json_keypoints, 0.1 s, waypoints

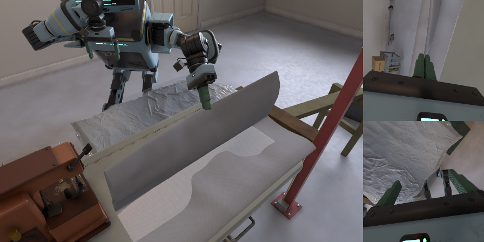R 428 57 404, 0 0 -100, 0 -100 0, 110. L 736 515 407, 70 29 -66, -49 -49 -73, 2. Camera 1350 509 875, -75 -9 -66, -12 99 0
{"right": {"points": [428.2, 56.4, 524.2, 428.2, 121.6, 404.3, 428.3, -8.4, 404.1]}, "left": {"points": [652.2, 480.3, 486.3, 730.5, 509.2, 399.4, 741.1, 519.8, 415.2]}}

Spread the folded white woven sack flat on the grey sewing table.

{"right": {"points": [428.6, 56.5, 523.8, 428.6, 121.5, 403.9, 428.6, -8.5, 403.8]}, "left": {"points": [614.7, 443.9, 468.4, 692.8, 472.4, 381.1, 704.2, 483.8, 398.1]}}
